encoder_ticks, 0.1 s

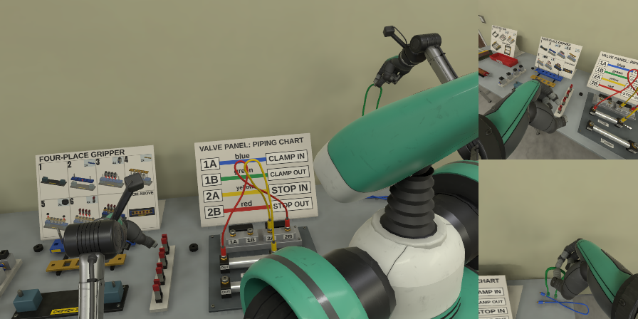R joints 88 68 -40 63 65 -81 44, 555 -585 1296, 40 35 -85, 66 -75 0, 0, tips 18 35 107, 19 52 109, 7 44 66, -10 42 59, -21 41 53. L joints -5 60 40 132 84 -80 55, 397 291 1192, 16 -62 -77, -97 -25 0, 14, tips 15 -26 124, 15 -67 125, 6 -43 74, -10 -40 66, -22 -40 59. Torso joints 325. Base. Camera -236 436 1673, 76 -46 -45, -54 -84 -6
3050,2826,1596,2765,2785,1123,2554,0,18,35,107,19,52,109,7,44,66,-10,42,59,-21,41,53,1994,2730,2506,3552,3000,1141,2679,14,15,-26,124,15,-67,125,6,-43,74,-10,-40,66,-22,-40,59,325,0,0,2048

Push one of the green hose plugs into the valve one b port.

3050,2826,1596,2765,2785,1123,2554,0,18,40,105,20,47,106,7,44,66,-10,42,58,-21,41,53,1993,2730,2506,3552,3000,1141,2679,14,16,-27,124,15,-67,125,6,-43,73,-10,-41,65,-21,-39,59,325,0,0,2048
